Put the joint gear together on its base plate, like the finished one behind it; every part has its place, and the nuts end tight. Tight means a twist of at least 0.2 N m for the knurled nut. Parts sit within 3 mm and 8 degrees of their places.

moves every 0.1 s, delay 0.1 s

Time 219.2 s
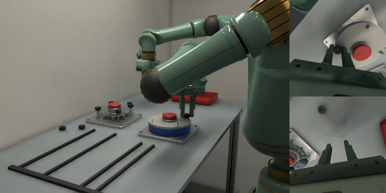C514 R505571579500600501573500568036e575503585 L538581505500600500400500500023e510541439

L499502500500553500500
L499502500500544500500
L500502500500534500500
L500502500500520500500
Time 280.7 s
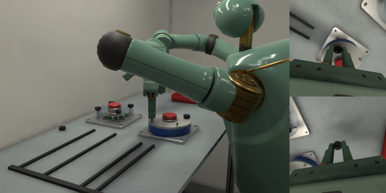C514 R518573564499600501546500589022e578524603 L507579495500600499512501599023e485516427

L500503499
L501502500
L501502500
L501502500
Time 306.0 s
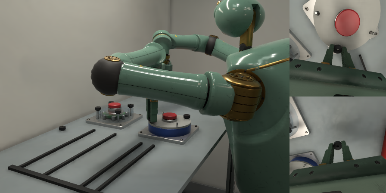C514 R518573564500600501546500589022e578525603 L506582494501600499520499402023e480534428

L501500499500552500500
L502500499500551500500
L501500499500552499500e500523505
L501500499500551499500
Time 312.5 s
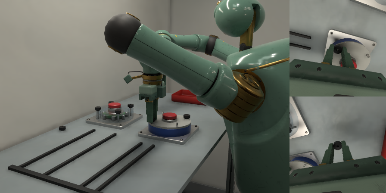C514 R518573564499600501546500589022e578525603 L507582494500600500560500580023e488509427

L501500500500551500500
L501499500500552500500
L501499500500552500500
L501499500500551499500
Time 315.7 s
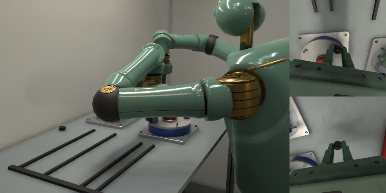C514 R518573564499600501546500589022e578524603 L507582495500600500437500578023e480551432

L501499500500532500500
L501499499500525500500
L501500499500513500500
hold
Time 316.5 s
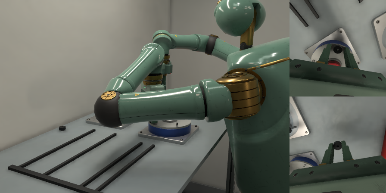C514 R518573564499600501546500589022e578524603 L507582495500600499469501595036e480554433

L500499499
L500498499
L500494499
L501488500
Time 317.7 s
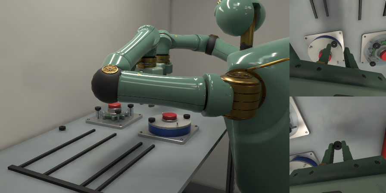C514 R518573564499600501546500589022e578524603 L501568495500600499423500564036e480536429

L485499500501458501500
L485499499500458501500
L486499499500457500500
L486499499500458500500
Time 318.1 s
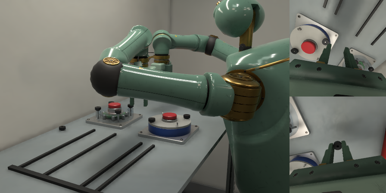C514 R518573564499600501546500589022e578525603 L494568495500600499400500507036e480531426

L485500499500457501500
L486500500500458501500
L486499500501458500500
L485499500501457501500
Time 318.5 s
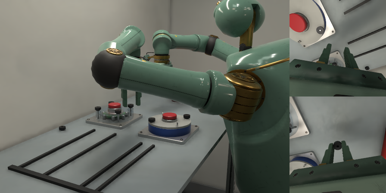C514 R518573564499600501546500589022e578525603 L488568495500600499416500446036e482525423

L485500500500457501500
L485500500500458500500
L485500500500458500500
L484500500500458501500
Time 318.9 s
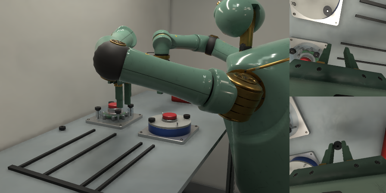C514 R518573564499600501546500589022e578525603 L481569494501600500465500406036e483520422

L485500500500458501500
L486500500500457500500
L486499500500457500500
L485499500500458501500
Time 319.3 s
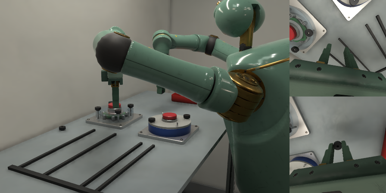C514 R518573564499600501546500589022e578525603 L474569494501600500527499404036e485516423

L485499499500458501500
L486500499501458500500
L485500500501458500500
R501499499 L485499500500458501500
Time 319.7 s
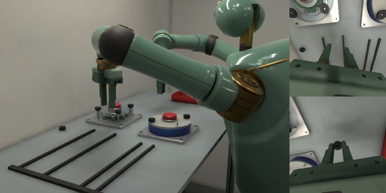C514 R518573564499600501546500589022e578525603 L467569494501600500579500439036e486512424

R501499495500499500500 L485499500500458500500e506487508
R501499490500497500500 L485499500500458500500e504492507
R500499485500496500500 L485499500500457500500e501498506
R500500480500495500500 L485499499500457501500e498503505
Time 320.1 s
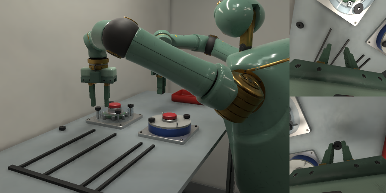C514 R518573560500600501543499590022e576524602 L461569494501600500600499498036e488509427

R501500474500493500500 L484499499500458501500e497505505
R501499471500492500500 L485500500500458500500e497507505
R500499470499492500500 L485500500500458500500e497507506
R499500470499492500500 L485500500500458501500e497507505
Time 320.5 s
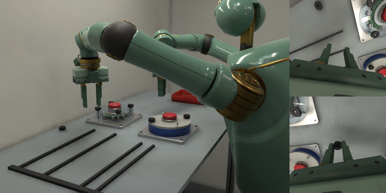C514 R518573548500600501533499595022e570524598 L454569494500600500582500557036e487511430

R499499468500492500500 L484501501501460502500
R500500467500492500500 L481504502502466503500e497508505
R500500468500492500500 L475511508505480507500
R500500469499492500500 L469518513507493511500
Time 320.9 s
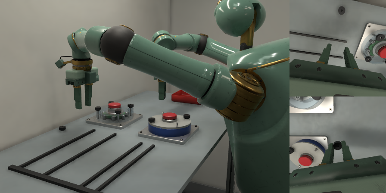C514 R518573535500600501521499598022e562523591 L446572496495600502546500589036e485515432

R500499468499492501500 L468519515507499513500
R501499468500492500500 L470518514507501514500
R502499470500492500500 L474516513506501512500
R501500473499493500500 L478515511505501510500
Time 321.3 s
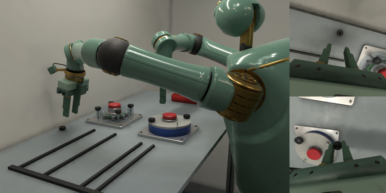C514 R518573521500600501509499600022e555522583 L433580501478597511545500589036e483522434

R501504481499495500500 L485515508503501507500
R500509488500497500500 L491515505
R501511494 L495512503
R501509498 L498509502
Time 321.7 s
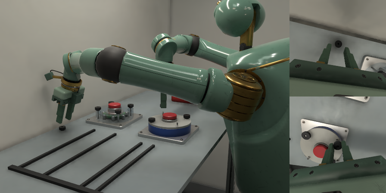C514 R518576515500600501504499600022e551524579 L428586504472595514545500589036e482526436

R501505500 L500504501
R501501500
hold
hold
R501500500 L500501500
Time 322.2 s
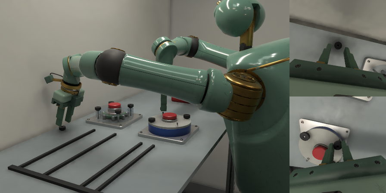C514 R518578515500600500504500600022e551525579 L428588504472595514546501589036e482527436

R500501500 L500503500
R500502501 L500504501
R500502501 L499505501
R501503500 L498506502
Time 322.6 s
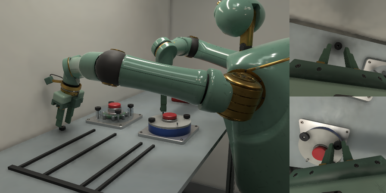C514 R518578516500600500504500600022e551525580 L427589504472595514546501589036e481528437

R501504499 L498506502
R500504500 L499506501
R500503500 L499505500
R501502500 L499504500
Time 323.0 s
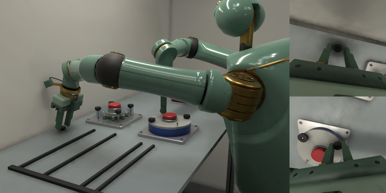C514 R518580516500600500504500600022e551526580 L426592505472595514546501589036e481530438

R501502500 L500502500
L500501500
R501501500
hold
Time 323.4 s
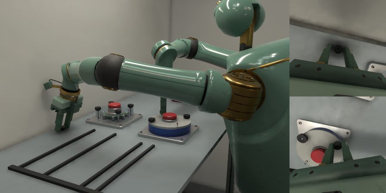C514 R518581516499600500504500600022e551526580 L426593505472595514546501589036e481531438

hold
L501499500500500500463
hold
hold
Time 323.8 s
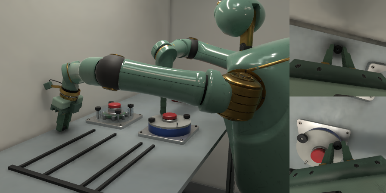C514 R518581516499600500504500600022e551526580 L426593505472595514546501589022e481531438

hold
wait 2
R501501500500512500500 L502494499
R501501500500527500500 L504489499
R501501500500540500500 L505482498
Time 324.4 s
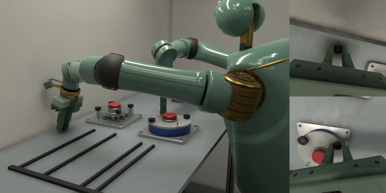C514 R518581515500600501522500598022e551527580 L427591505472595514546501589022e481530438

R501501500500549500500e497513501 L507477497
R501501500500554500500 L510471494
R500501500500555500500 L513470492
R500501500500555500500 L517474486
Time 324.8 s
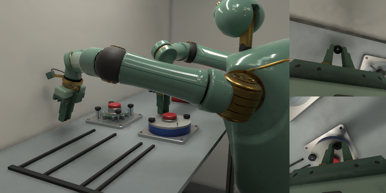C514 R518581515500600501583500556022e549532580 L430580503471595514546501589022e482523433

R500501500500554500500e498515499 L522483480
R500501500500555500500 L525490475
R500501500500554500500 L526495475500500499500
R500501500500554500500 L526498474
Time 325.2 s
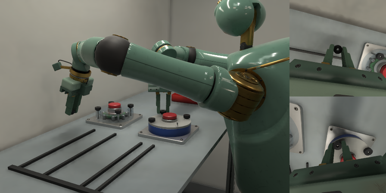C514 R518581515501600500598499480022e549537579 L440575493471595514546500589022e484518419

R500501500500554500500e497516498 L525497473
R500501501500554500500 L526496473
R500501501500554500500 L527497473
R500501501500554500500 L527498474
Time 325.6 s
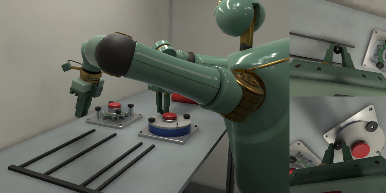C514 R517581515501600500555499416022e548543579 L451574482471595515546500589022e488516405

R500501500500554500500 L526499475e512496472
R500501500501555500500e499506498 L525499476
R500501501500555500500e500501500 L524498478
R501501501500555500500e500500501 L520498481
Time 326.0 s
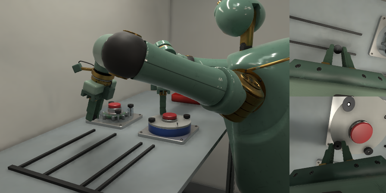C514 R517581515500600499477499403022e547546578 L462573472471595515546500589022e493516394

R501500501501553500500e500499500 L515499485
R501500501500554500500e500499500 L512499488
R501500501500554500500e501499500 L509498491
R501500501500553500500e500500500 L505499496
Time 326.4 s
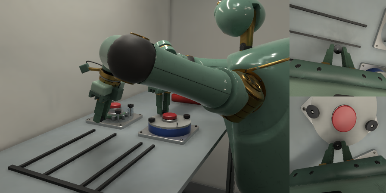C514 R517581515500600499415499448022e548546578 L467573467472595514546500589022e496517388

R501500501500553500500e500499500
R501500501500553499500e500498500
R501500500500553500500
R501500500500545500500e500501500
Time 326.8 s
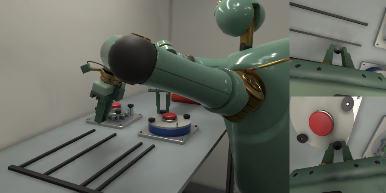C514 R517581516499600499403499524022e548546578 L468573467472595514546500589022e496517388

R501500500500534500500
R501500500500519500500
hold
hold
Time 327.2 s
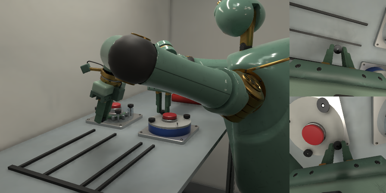C514 R517581516499600499415499553022e547547578 L468573467472595514546500589022e496517388

R501500500500500500514
R501500500500500500509
hold
hold
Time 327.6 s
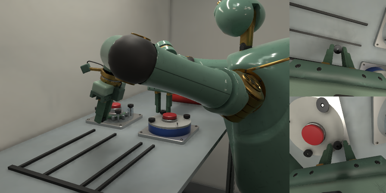C514 R518581516499600499415499553031e548547578 L468573467472595514546500589022e496517388

R501499500500498500500
R501499500500488500500
R500500500500475500500
R500500500500462500500
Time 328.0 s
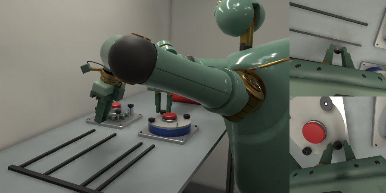C514 R517581516499600499407499537031e548545579 L468573467472595514546500589022e496517388

R501499500501453500500
R501498500500449500500
R500499500500449500500
R500500500500449500500
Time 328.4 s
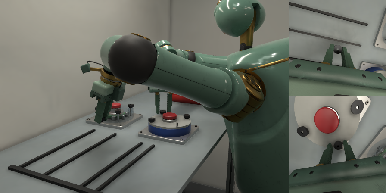C514 R517581516500600499406500465031e549539580 L468573467472595514546500589022e496517388

R501500500500449500500
R501499500500448500500
R500499500500448500500
R500499500500450500500
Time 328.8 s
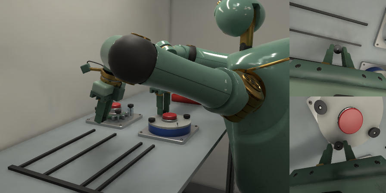C514 R518581515501600500456500410031e550533580 L468573467472595514546500589022e496517388

R500499500500449500500
R501499500500448500500
R501499500500449500500
R500499500499449500500
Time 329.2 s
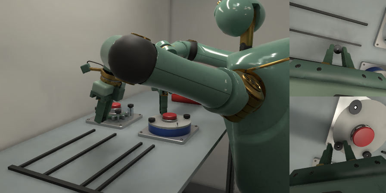C514 R518581515501600501530500405031e551528580 L468573467472595514546500589022e496517388

R500500499499449500500
R500499499500448500500
R501499500500449500500e501494499
R501499500500449500500
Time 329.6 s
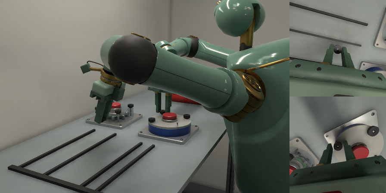C514 R518581515501600501588500452031e551524579 L468573467472595514546500589022e496517388

R500499500500449500500
R500499499500449500500
R501499499500449500500
R501500500500448500500
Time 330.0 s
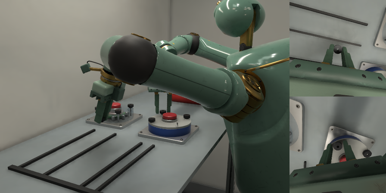C514 R518581515500600501597500526031e552521579 L468573467472595514546500589022e496517388

R500499500500449500500
R501499500500449500500
R501500500500448500500
R501500500500449500500
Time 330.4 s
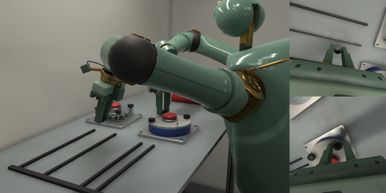C514 R518581516499600501552500585031e553518578 L468573467472595514546500589022e496517388

R500499499500450500500
R500499499500458500500
R500500500500467500500
R501500500500482500500
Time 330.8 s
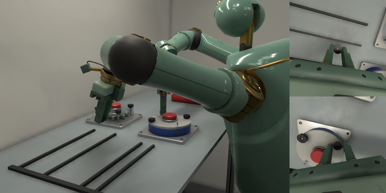C514 R518581516499600500492500600031e553516578 L468573467472595514546500589022e496517388

R501499500500494500500
hold
hold
R500500500500500500469
hold
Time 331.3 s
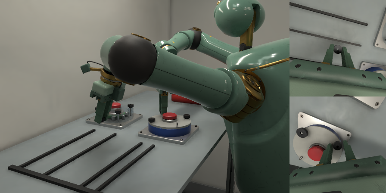C514 R518581516499600500486500599031e553516578 L468573467472595514546500589022e496517388

hold
hold
R501499500501502500500
R501499500501513500500
R501500500500526500500
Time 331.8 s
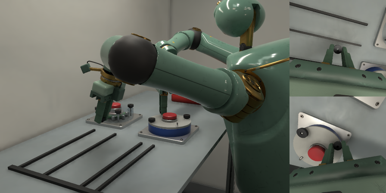C514 R518581516499600500489500599023e553516577 L468573467472595514546500589022e496517388

R501500500500540500500
R501500500500550500500
R501500500500553500500e498509503
R501500500500553500500
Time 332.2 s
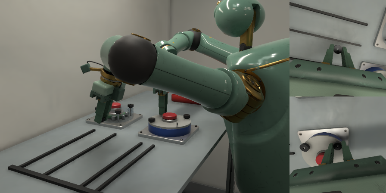C514 R518581515500600501550500587023e553518578 L468573467472595514546500589022e496517388

R501500501500554500500
R501500501500554500500
R501500501500554500500
R501500500500553500500
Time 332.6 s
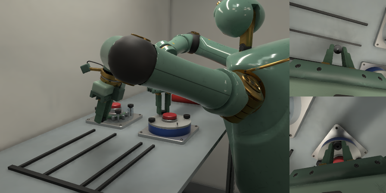C514 R518581515500600501597500525023e552521579 L468573466472595514546500589022e496517388

R501500500500554500500
R501500501500555500500
R501500500500554500500e498511502
R501500500500554500500
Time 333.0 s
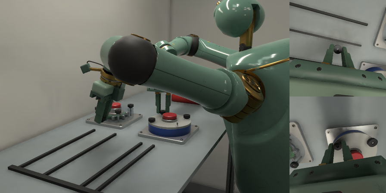C514 R518581515501600500586500449023e551525579 L468573467472595514546500589022e496517388

R501500500500554500500
R501500500500554500500
R501500500500554500500
R501500501500554500500
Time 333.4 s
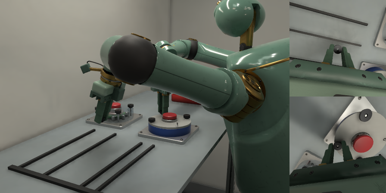C514 R518581515501600500523500403023e550529580 L468573467472595514546500589022e496517388

R501500501500554500500e497514500
R501500501500554500500
R501500500500555500500
R500500500500555500500
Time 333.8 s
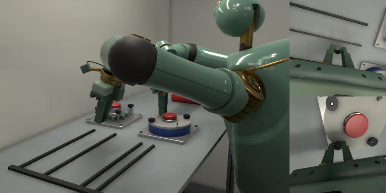C514 R517581515500600499446500416023e549534580 L468573466472595514546500589022e496517388

R501500500500553500500
R501500500500554500500
R501500500500554500500
R501500500500552500500
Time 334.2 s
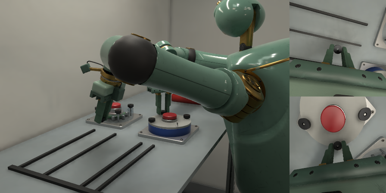C514 R517581515500600500402499481023e548539579 L468573467472595514546500589022e496517388

R501500499500544500500e498516497
R501500499499534500500
R500500499499519500500
hold
